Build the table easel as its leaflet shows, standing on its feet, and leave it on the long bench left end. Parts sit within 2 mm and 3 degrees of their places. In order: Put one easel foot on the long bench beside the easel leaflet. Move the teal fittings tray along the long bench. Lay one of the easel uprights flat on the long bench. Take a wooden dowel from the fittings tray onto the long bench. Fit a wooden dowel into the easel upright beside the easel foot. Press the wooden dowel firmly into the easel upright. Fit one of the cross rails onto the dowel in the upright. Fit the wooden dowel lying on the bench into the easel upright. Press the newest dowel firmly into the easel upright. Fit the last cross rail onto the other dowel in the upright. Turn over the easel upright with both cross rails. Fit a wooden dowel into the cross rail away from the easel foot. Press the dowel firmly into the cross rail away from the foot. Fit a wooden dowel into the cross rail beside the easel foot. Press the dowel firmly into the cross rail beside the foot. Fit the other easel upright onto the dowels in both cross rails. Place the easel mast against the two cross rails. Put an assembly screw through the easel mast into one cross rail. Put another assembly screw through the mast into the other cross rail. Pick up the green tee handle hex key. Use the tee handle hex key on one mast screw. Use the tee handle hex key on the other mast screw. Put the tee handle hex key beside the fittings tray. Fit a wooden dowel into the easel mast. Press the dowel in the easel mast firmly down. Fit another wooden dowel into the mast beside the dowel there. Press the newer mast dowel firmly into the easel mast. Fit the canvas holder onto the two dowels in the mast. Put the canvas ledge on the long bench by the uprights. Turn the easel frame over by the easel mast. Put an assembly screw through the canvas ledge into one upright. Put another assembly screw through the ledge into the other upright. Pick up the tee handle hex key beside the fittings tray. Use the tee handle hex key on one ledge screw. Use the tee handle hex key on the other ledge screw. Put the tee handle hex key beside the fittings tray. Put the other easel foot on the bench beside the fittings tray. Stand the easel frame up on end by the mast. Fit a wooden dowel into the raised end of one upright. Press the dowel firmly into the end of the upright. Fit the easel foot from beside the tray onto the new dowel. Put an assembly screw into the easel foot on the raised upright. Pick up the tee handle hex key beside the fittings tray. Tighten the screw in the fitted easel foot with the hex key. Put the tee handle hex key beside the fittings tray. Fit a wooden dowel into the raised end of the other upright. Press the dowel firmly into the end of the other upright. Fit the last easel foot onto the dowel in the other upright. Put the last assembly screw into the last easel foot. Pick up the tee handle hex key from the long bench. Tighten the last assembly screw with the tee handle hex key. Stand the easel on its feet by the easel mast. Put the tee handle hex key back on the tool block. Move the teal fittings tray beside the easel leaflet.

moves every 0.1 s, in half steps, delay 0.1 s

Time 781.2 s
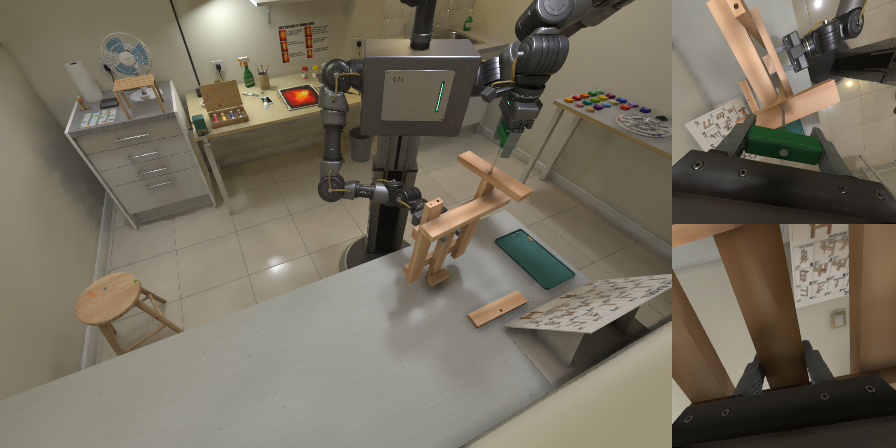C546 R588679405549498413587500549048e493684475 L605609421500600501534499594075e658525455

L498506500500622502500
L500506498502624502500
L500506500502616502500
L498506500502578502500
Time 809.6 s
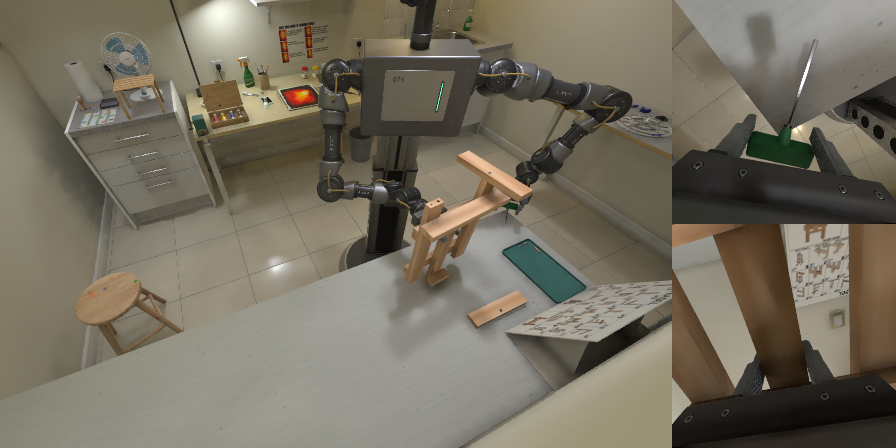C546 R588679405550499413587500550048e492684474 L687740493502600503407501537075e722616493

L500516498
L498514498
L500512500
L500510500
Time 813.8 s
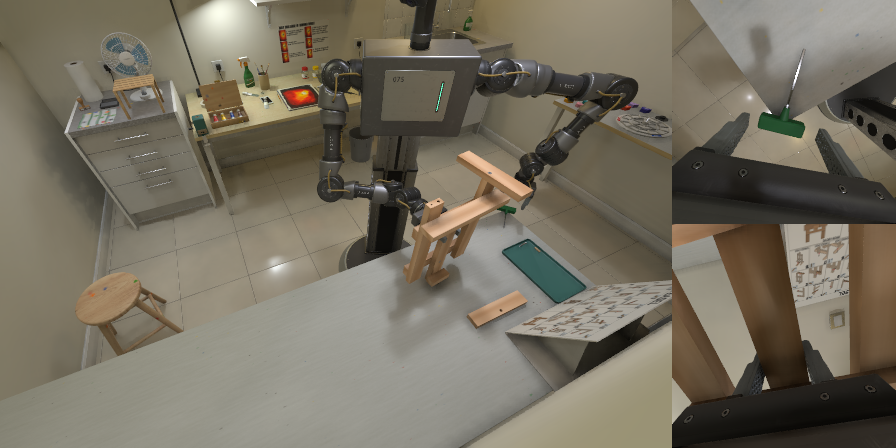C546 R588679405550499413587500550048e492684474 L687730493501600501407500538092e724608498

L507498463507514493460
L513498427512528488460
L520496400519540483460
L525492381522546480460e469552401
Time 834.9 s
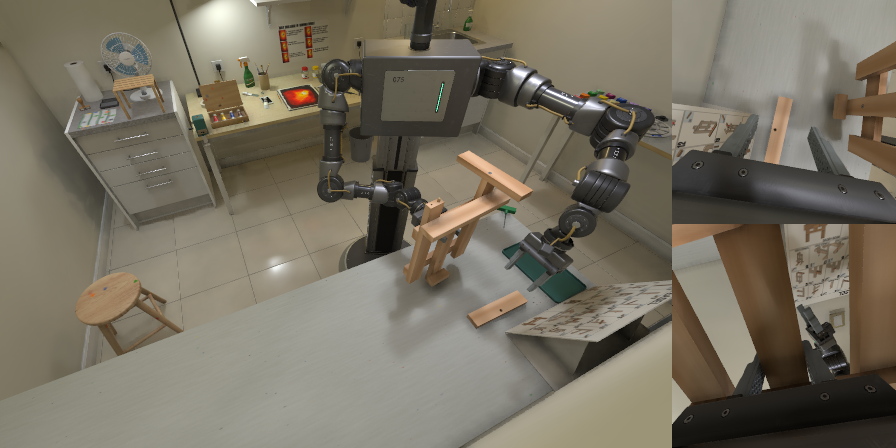C546 R588679405550499413587500550048e492684474 L627690370469594486459500591070e681606428

L535626518507502481500
L533622518507502481500
L525614517507500485500
L516606513504500489500
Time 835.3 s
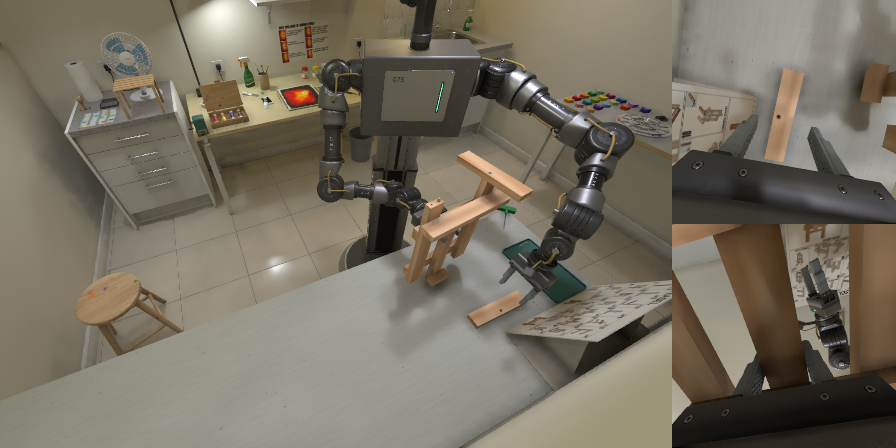C546 R588679405550499413587500550048e492684474 L634715374481598492460500592070e674618425

L507588507501500492500
L504566503
L500536498500500498500
hold
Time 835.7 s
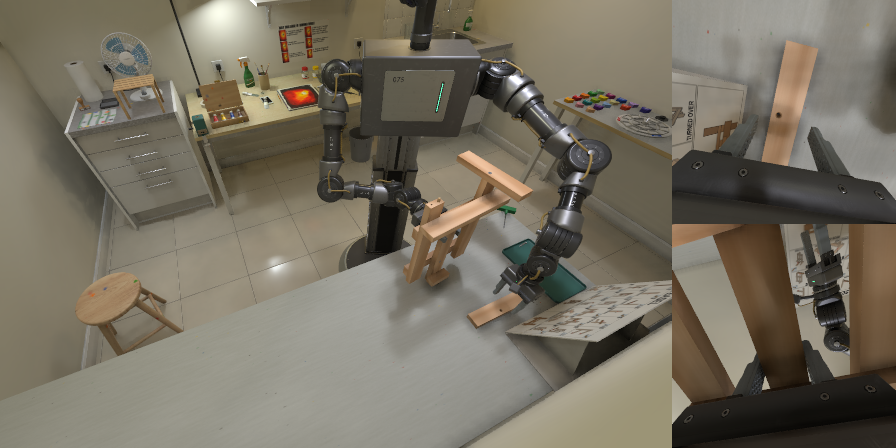C546 R588679405550499413587500550048e492684474 L635731375485599494460500592070e668627425

hold
hold
L498512502
L494524501500498500500
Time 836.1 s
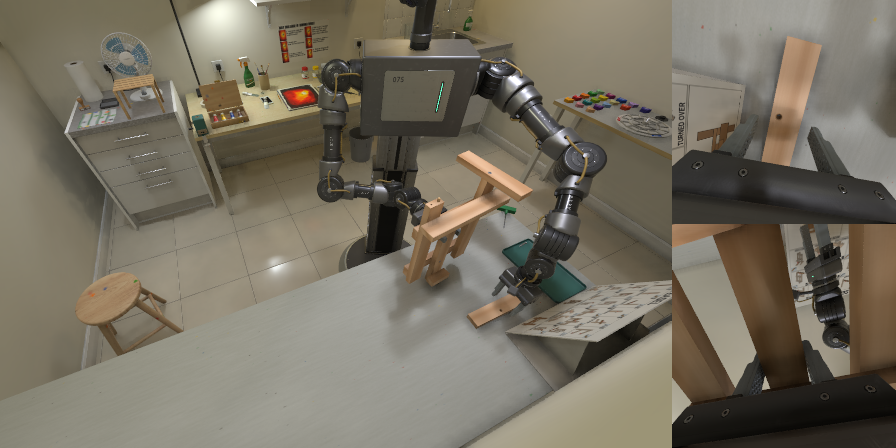C546 R588679405550499413587500550048e492684474 L635731375486599494460500592070e667627425

L489536502
L488538500
L492532499
L496520499
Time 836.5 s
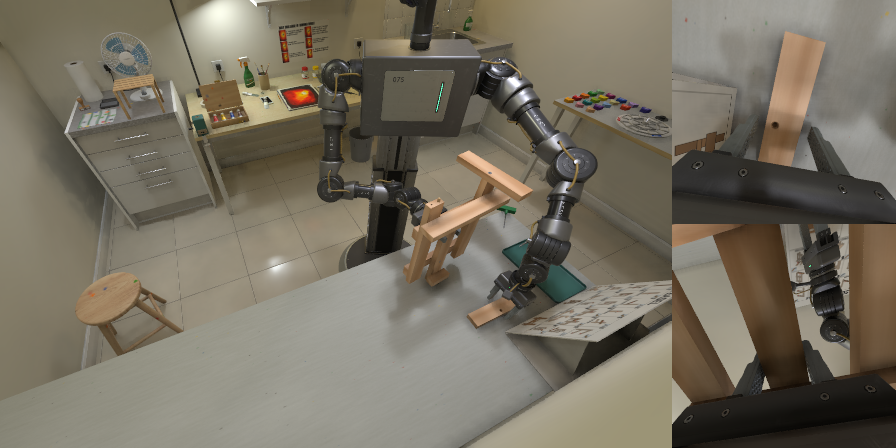C546 R588679405550499413587500550048e492684474 L633739375486599494460500591070e663632425

L498510500
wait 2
L500500498
hold
L500500498500500500460
L500500500500500500460
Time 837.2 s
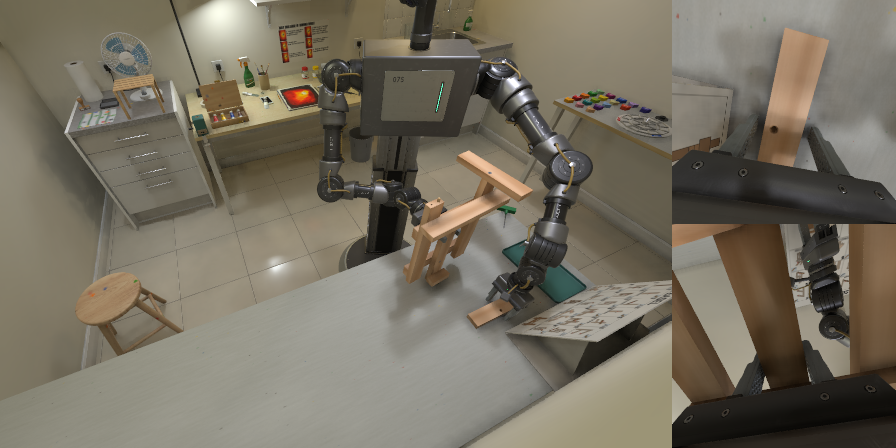C546 R588679405550499413587500550048e492684474 L633740375486599494460500591070e662633425

L500500500500500500460
L500500500500500500460
L500500498500500500460
L500500500500500500490
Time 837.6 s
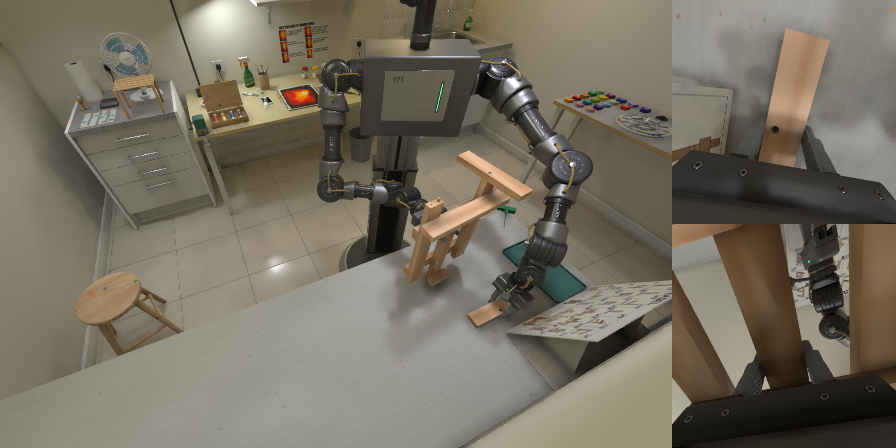C546 R588679405550499413587500550048e492684474 L633740375486599494460500591048e662633425

L500494500500500500490
L500480500500500500490
L499452496
L495420495
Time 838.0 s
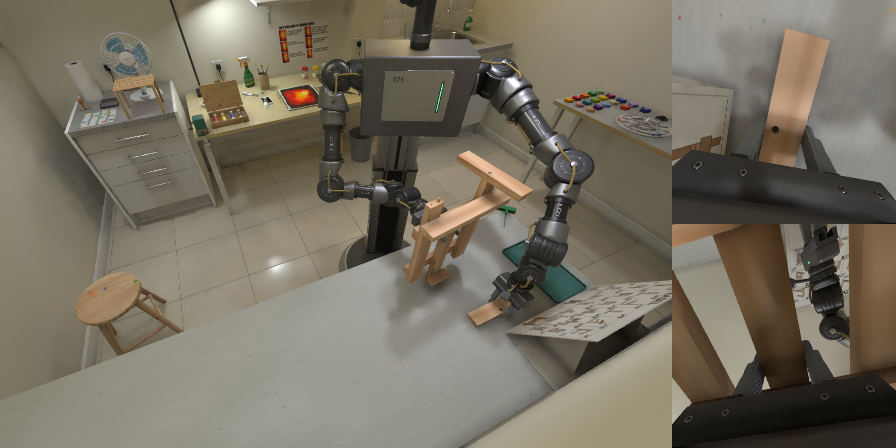C546 R588679405550499413587500550048e492684474 L633738375486599494460500591048e664630424

L489394494502504500500
L483380493
L477372492502506500500
L473370493e510412490
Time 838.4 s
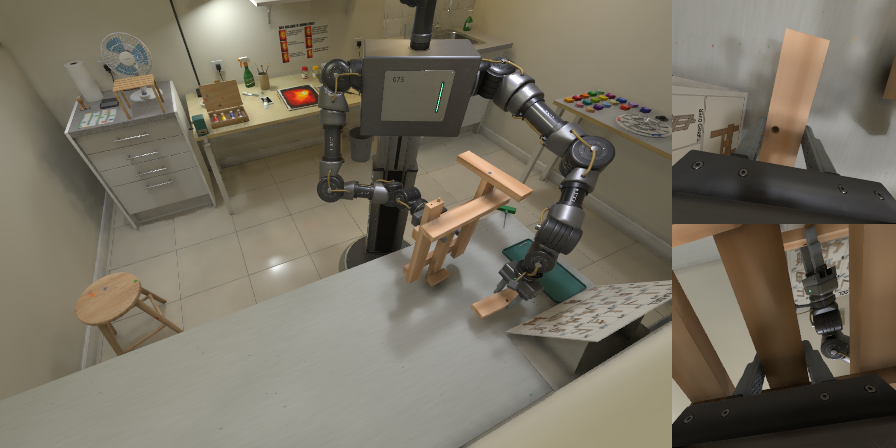C546 R588679405550498413587500550048e492684474 L631717374486599494461500592048e670616423

L471366493500506500500e507414493
L473366493e503418494
L475370491502506500500e495422493
L475372490502506500500
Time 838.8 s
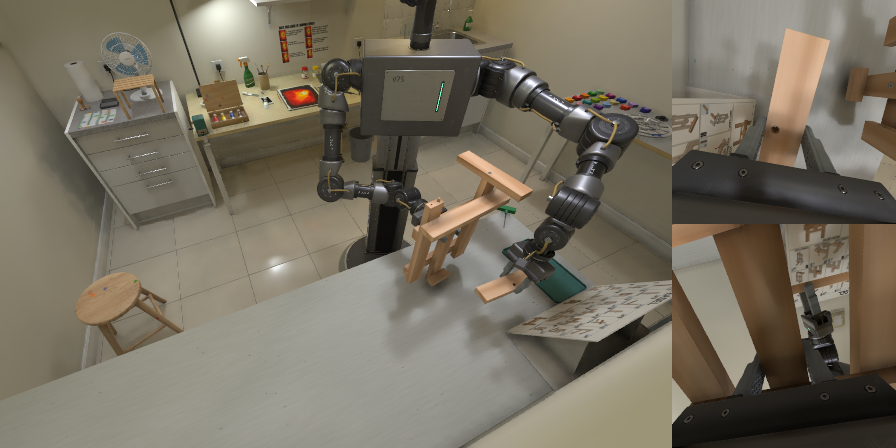C546 R588679405550498413587500550048e492684474 L626691373485599494464501593048e671600422

L474370487502506500500e482410497
L473368489e476402500
L471368491500506500500e469392505
L468372494500512500500e462390509
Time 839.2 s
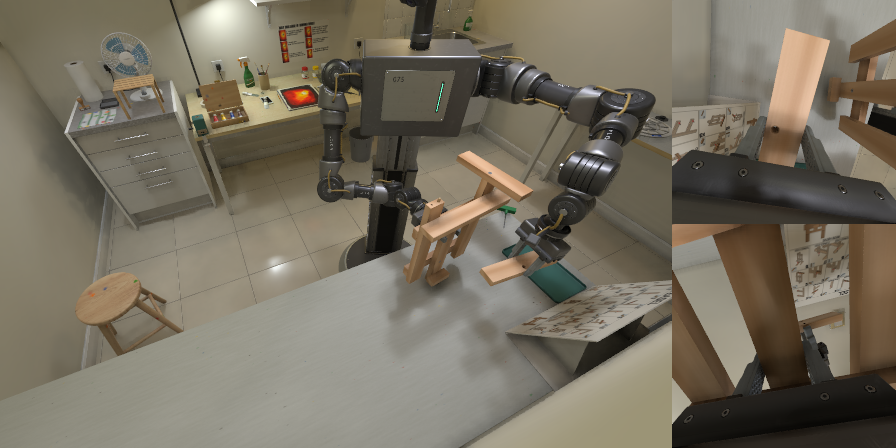C546 R588679405550498413587500550048e492684474 L621668371485599495467500594048e668586421

L460380499500522500500e450396509
L444388504502534500500
L427400511502548500500e425418509
L411410519500562500500e413422511
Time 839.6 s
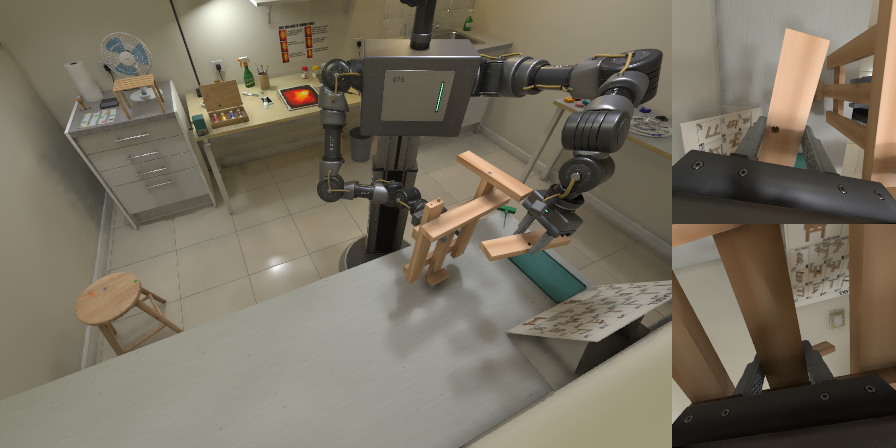C546 R588679405550498413587500550048e492684474 L613644371484599497481500598048e659566423

L404416526500570500500
L399418529500574500500
L401420531500572500500
L403426533500570500500
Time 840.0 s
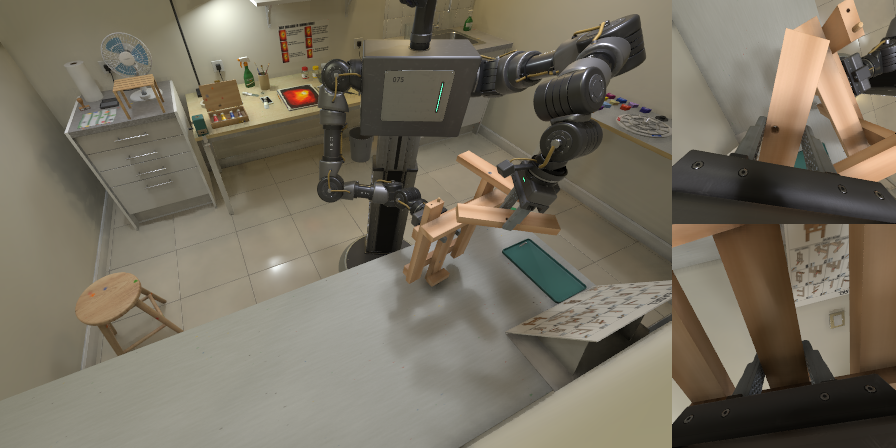C546 R588679405550498413587500550048e492684474 L595627375485599505527500596048e641552425

L405444542500568500500
L407470553500566500500
L416500562500560500500
L423524568500552500500
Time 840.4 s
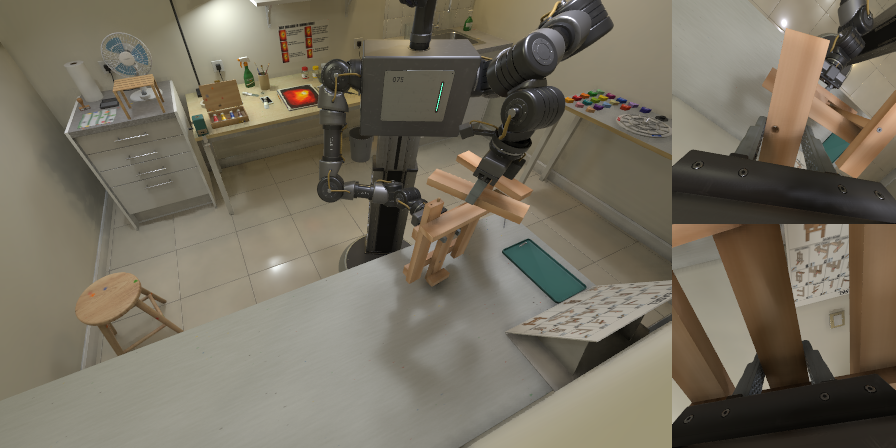C546 R588679405550498413587500550048e492684474 L575615384489599511568500573048e621543431

L439542556502538500500
L460552540502524502500
L480550521502512502500
L494538509
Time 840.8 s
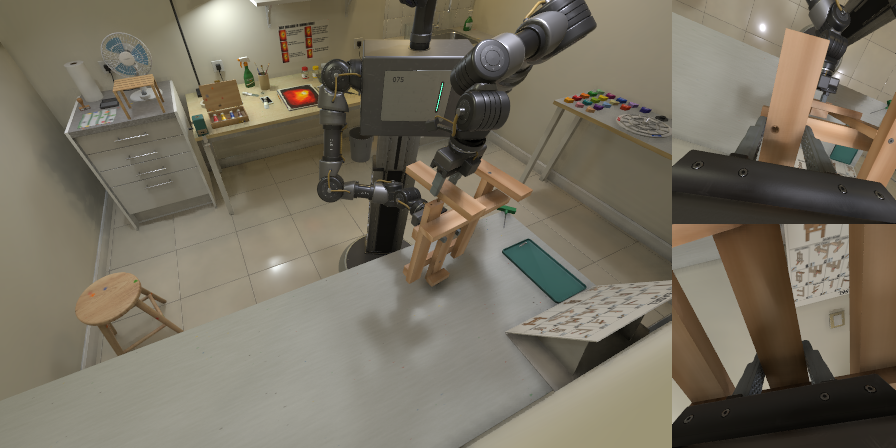C546 R588679405550498413587500550048e492684474 L562624396493599514586499550048e616545430

L500522500
hold
hold
hold
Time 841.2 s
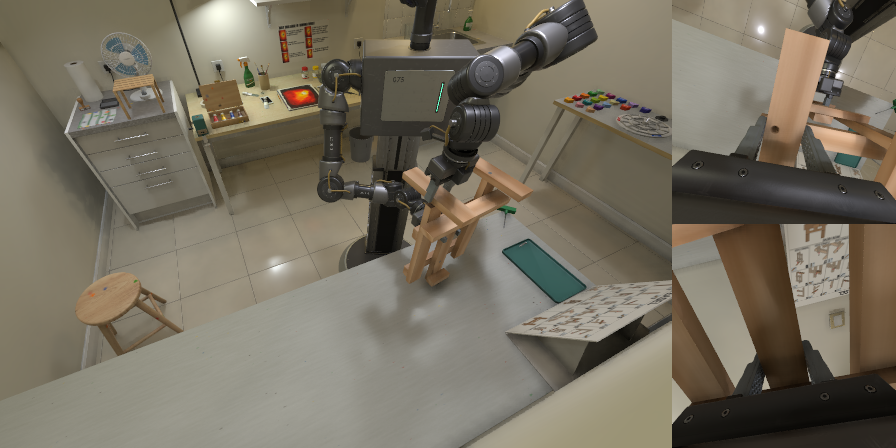C546 R588679405550498413587500550048e492684474 L562628396492599515587500549048e616547429

hold
L502500500
L502502500498500500500
L502504500
L502506500
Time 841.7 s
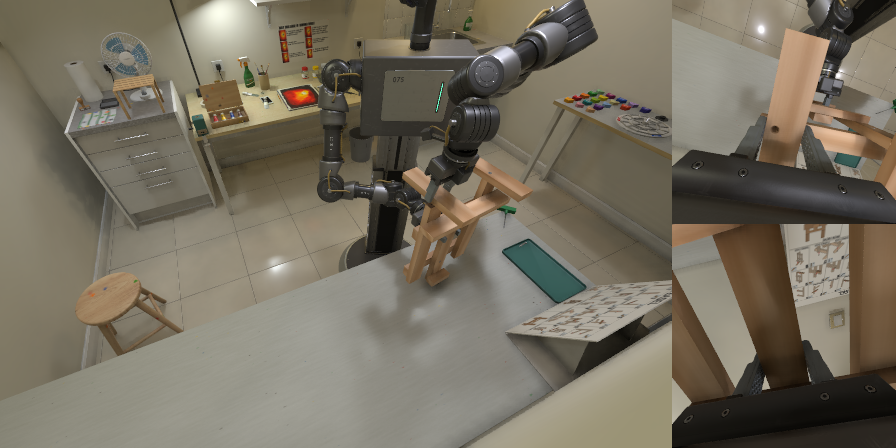C546 R588679405550498413587500550048e492684474 L562628396492599514587500550048e617547429

L502508502500498500500
L502510500
L502512500
L500514500
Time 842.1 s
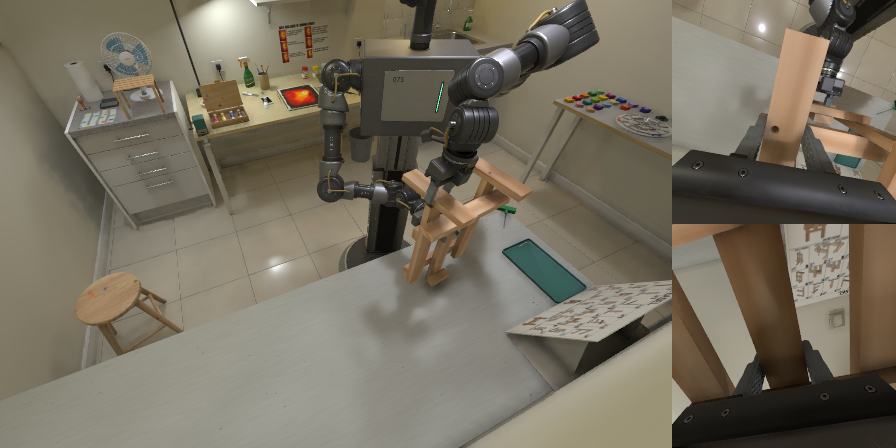C546 R588679405550498413587500550048e492684474 L562630397492599513586500550048e617548428

L500518500
L500524500
L502528498
L502528498
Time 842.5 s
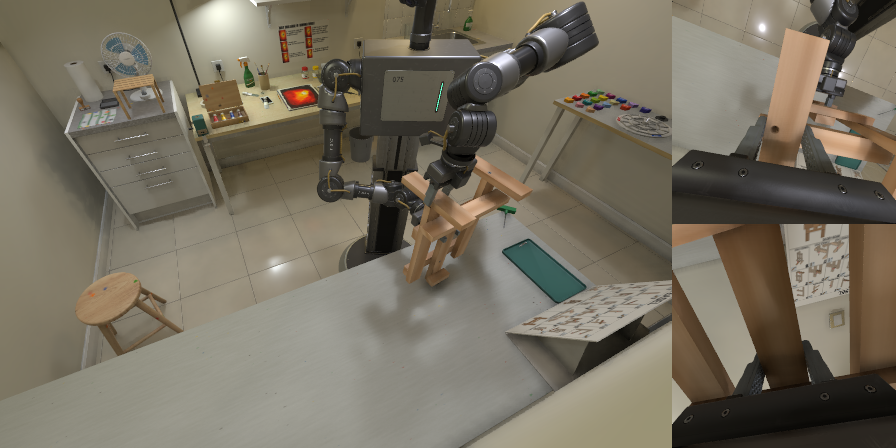C546 R588679405550498413587500550048e492684474 L562632397492599513586500550048e617549427

L502528498
L502528498
hold
hold
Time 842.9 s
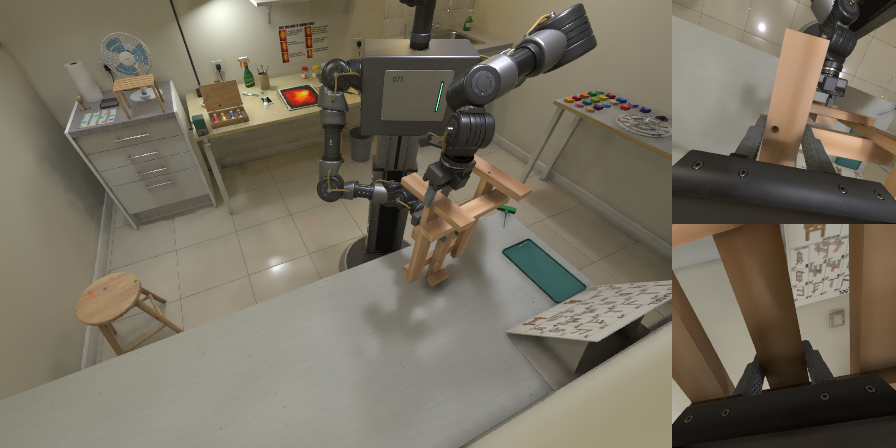C546 R587679405550498413587500550048e492684474 L562633397493599513586500550048e617550427

hold
L505520497
L507514497
L507508497
L504502499
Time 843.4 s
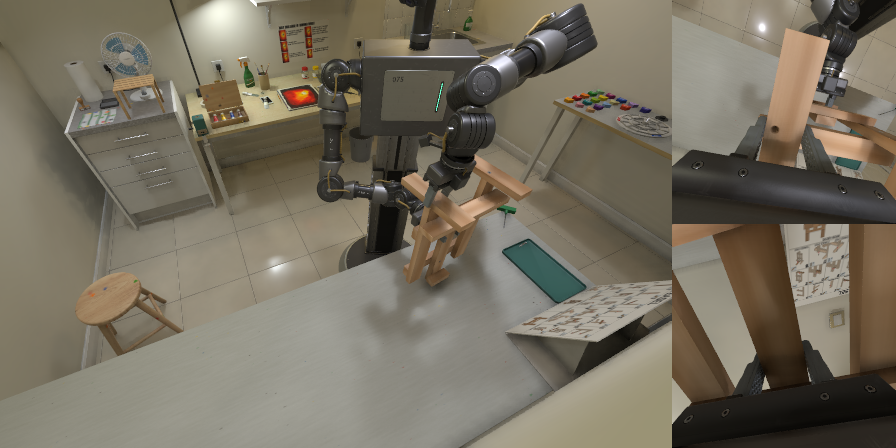C546 R588679405550498413587500550048e492684474 L562633397492599513586500550048e617550427

hold
L502500500
hold
hold
L502502500500500500521
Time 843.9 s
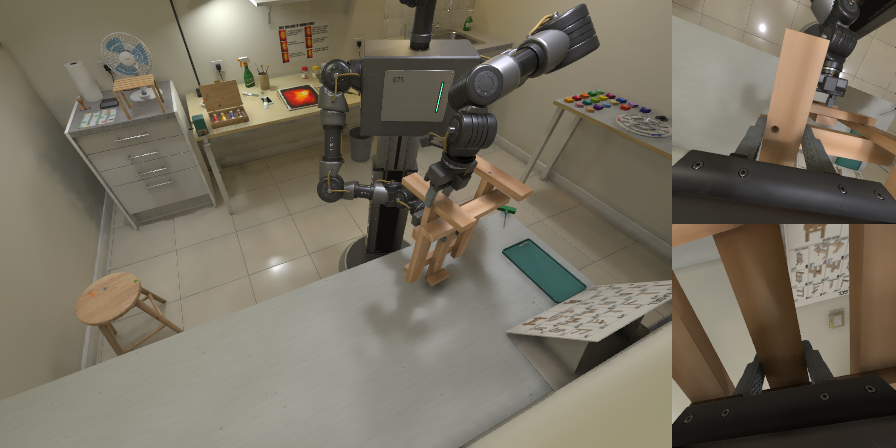C546 R588679405550498413587500550048e492684474 L562632396492599513586500550048e618549427

hold
hold
hold
hold
hold
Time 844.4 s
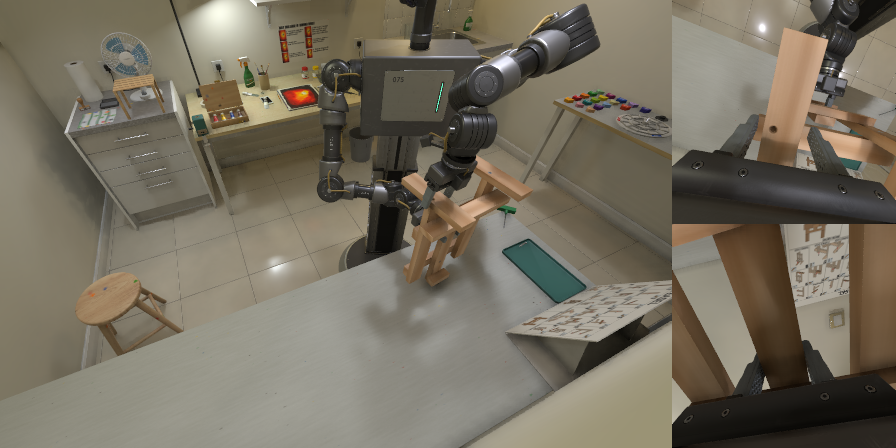C546 R588679405550498413587500550048e492684474 L562633397492599513586500550069e618549427

L500494498
L503482496
L509464497
L520448500500496498500
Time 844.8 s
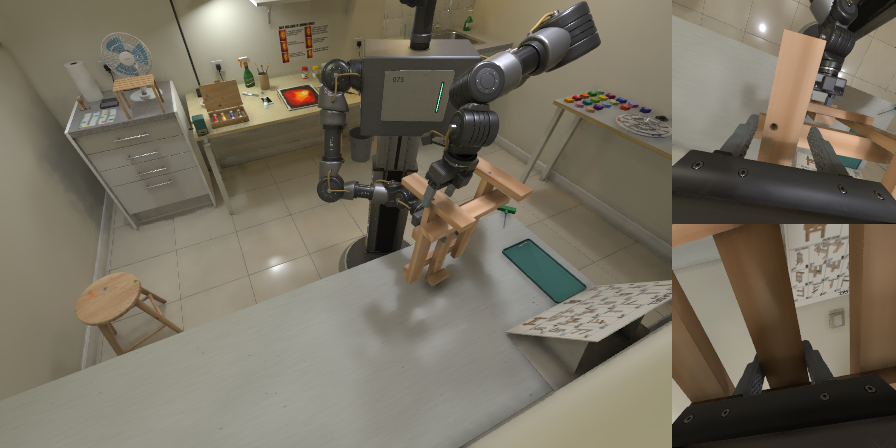C546 R588679405550498413587500550048e492684474 L563629396492599513586500550069e618547428

L544438504500486498500
L577442514500474498500
L601450524500466498500
L617454529502462498500
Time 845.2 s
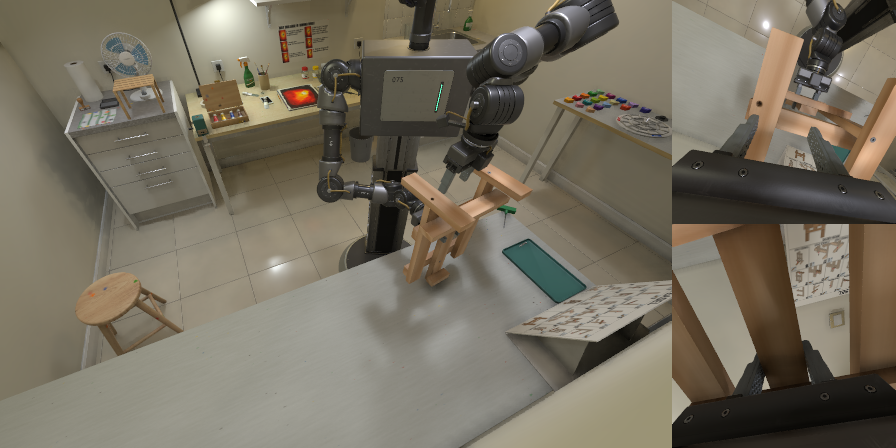C546 R588679405550498413587500550048e492684474 L576618399491599512578499563069e632540433

L620454532503460496500
L620456532503458496500e613472549
L620456532503458496500e606470557
L622454532503458496500e601476563
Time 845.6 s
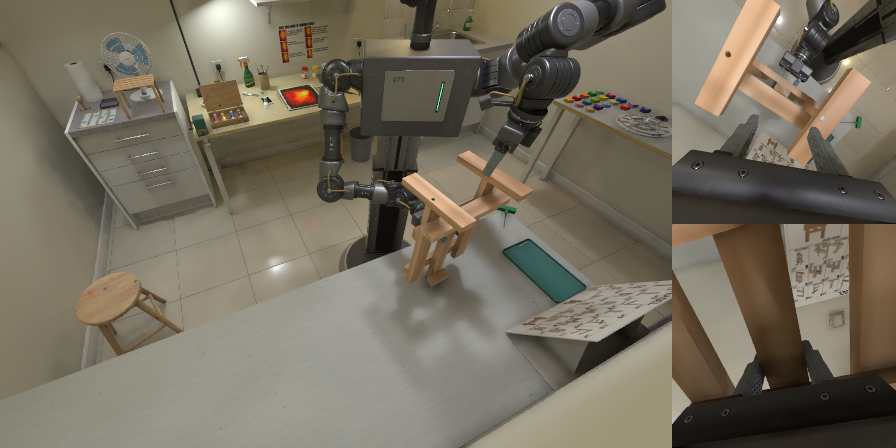C546 R588679405550498413587500550048e492684474 L597610404490599510560498580069e649536439

L619458529503460496500e587478568
L617468527503458496500e579480571
L611486528503450496500e580494563
L600512530503442494500e585518548
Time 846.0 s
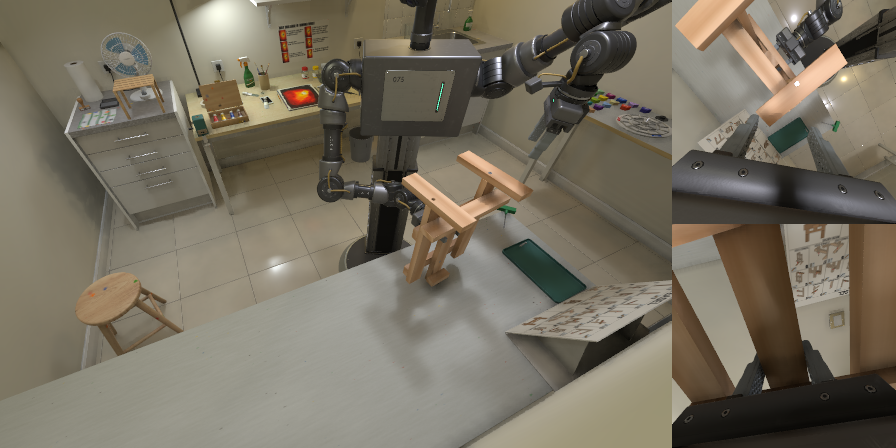C546 R588679405550498413587500550048e492684474 L620602411488599508534496594069e668532453

L594542529503432494500e589540534
L589572526505426495500e589556526
L587590526505420495500
L585598527503418494500
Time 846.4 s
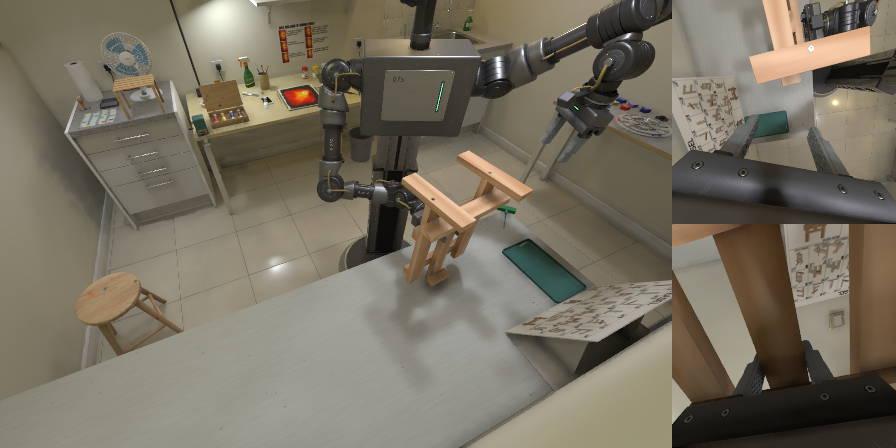C546 R588679405550498413587500550048e492683474 L639612417488599505488493599069e686538461

L582600529503416492500
L580600532503418494500
L580600532503418494500e567578534
L580600530503416494500e563584536
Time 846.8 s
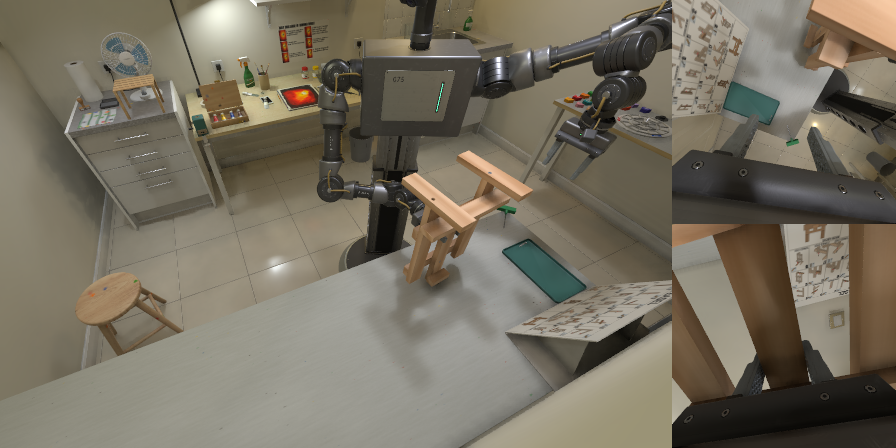C546 R588679405550499413587500550048e492684474 L657634424490600501431493572069e706558468

L580598529503418494500
L580598529503420494500
L574598527503426492500
L563600525503434494500
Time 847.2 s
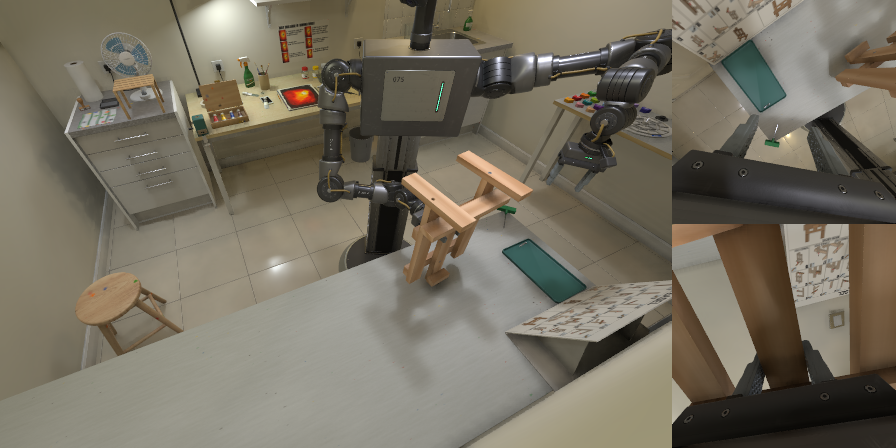C546 R588679405550499413587500550048e492683474 L671652429493600499405494530069e714572473

L548608525501446494500
L534618526501458496500e517578517
L524624527501466496500e516578513
L520626526500470498500e510572510
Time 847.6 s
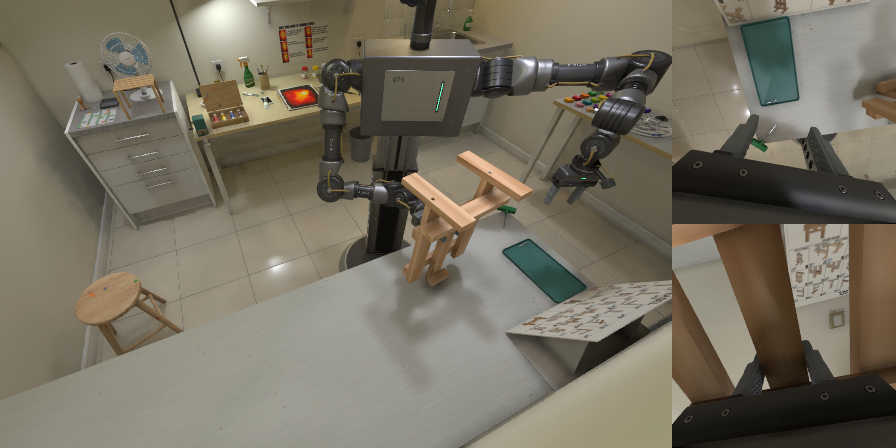C546 R588679405550499413587500550048e492684474 L681677435497600499400497492069e720591479

Re500500502 L516626525500470498500e505562507
L516626525500472498500e498550500
Re499502504 L514624523498472498500e497548493
L515622521498472498500
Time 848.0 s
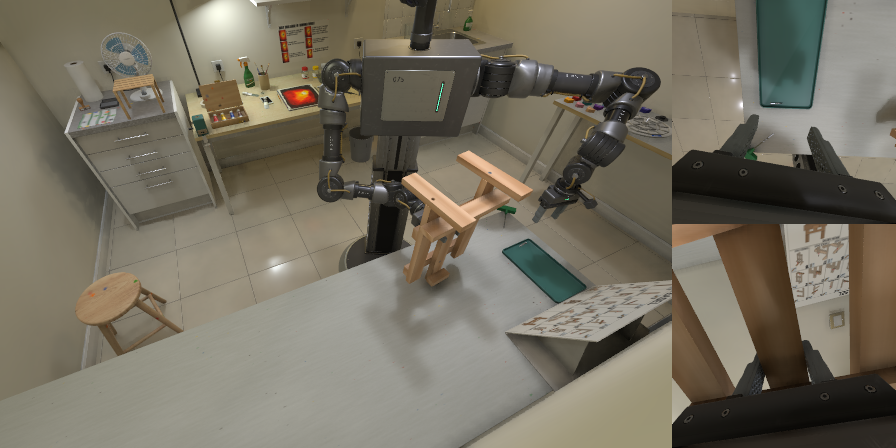C546 R588679405550499413587500550048e492683474 L684699440499600500403499474069e720599479

L515620521500474498500
L513614519500478500500e488546478
L510602512498484500500e486548477
L505588507498490500500
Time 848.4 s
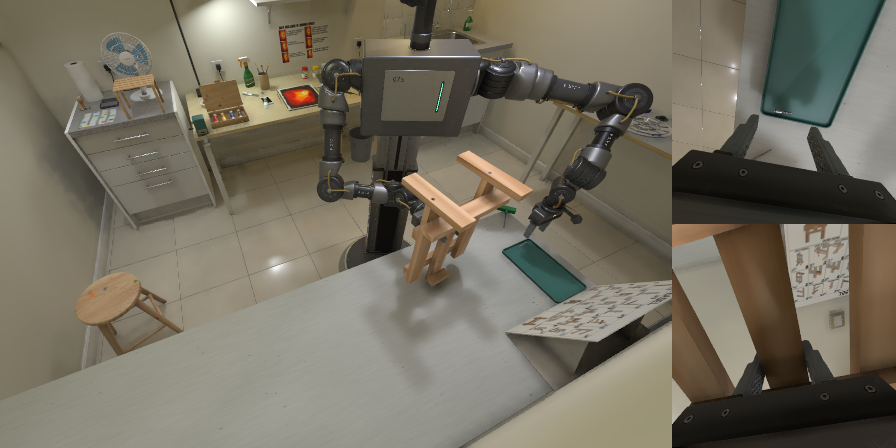C546 R588679405550499413587500550048e492684474 L687725444501600500410501457069e718611474

L500568502
L498544500
L498522500
L498508500
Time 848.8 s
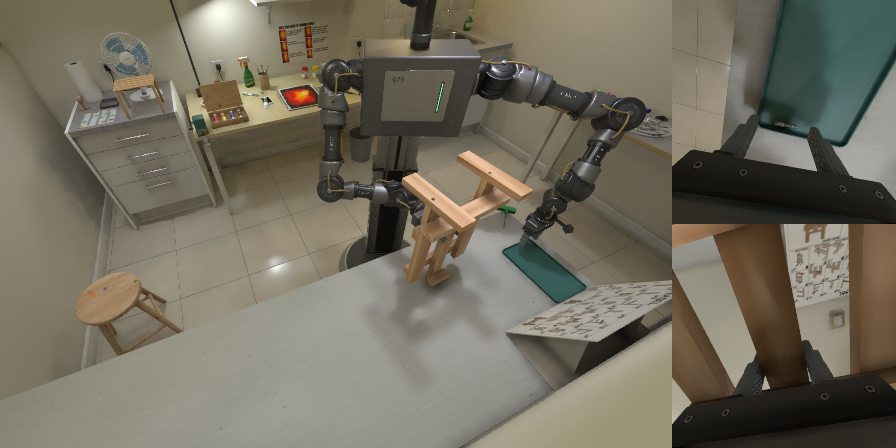C546 R588679405550499413587500550048e492684474 L687735445501600500411500455069e716615470

hold
hold
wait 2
L498502498500500500478
L496504497
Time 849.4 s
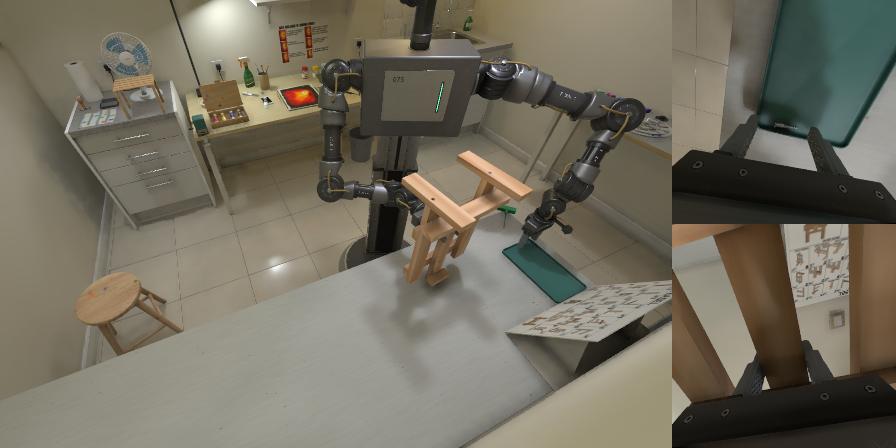C546 R588679405550499413587500550048e492684474 L687735445501600499411500455069e715616470

L494506499
L494508499500498502500
L494512499
L496516499
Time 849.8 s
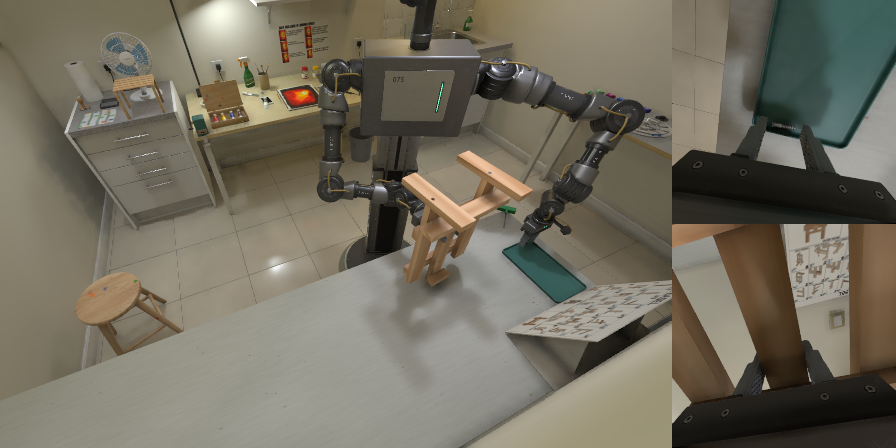C546 R588679405550499413587500550048e492684474 L686737445500600499411500455047e715617469

L496518501
L498516502
L498512500
L500508498
